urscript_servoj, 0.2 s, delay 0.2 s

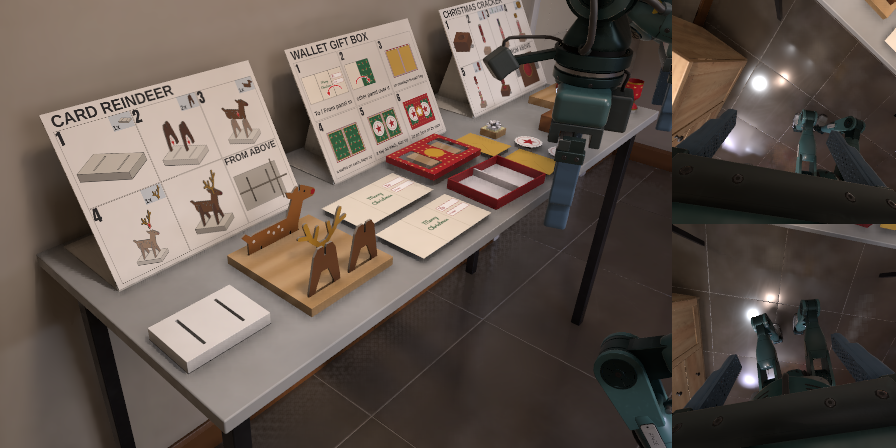R joints 114 17 -66 106 -57 111 -79, 285 -27 279, 0 0 -100, 0 -100 0, 110. L joints -18 133 32 82 130 -102 15, 417 385 312, 0 0 -100, 0 -100 0, 110. Torso joints 244. Base. Camera 433 1011 615, 31 -80 -52, -93 -36 1
servoj([1.9914, 0.2934, -1.1461, 1.8546, -0.9933, 1.9336, -1.3825]) # right
rq_move(0) # right
servoj([-0.3098, 2.3288, 0.5638, 1.4237, 2.2717, -1.7772, 0.2657]) # left
rq_move(0) # left
set_torso([0.244])
set_base([0.000, 0.000, 0.0000])

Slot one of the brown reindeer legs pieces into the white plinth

servoj([1.9898, 0.2951, -1.1461, 1.8544, -0.9937, 1.9338, -1.3843]) # right
servoj([-0.3128, 2.3312, 0.5642, 1.4218, 2.2728, -1.7775, 0.2655]) # left
set_base([0.079, 0.026, -0.1846])
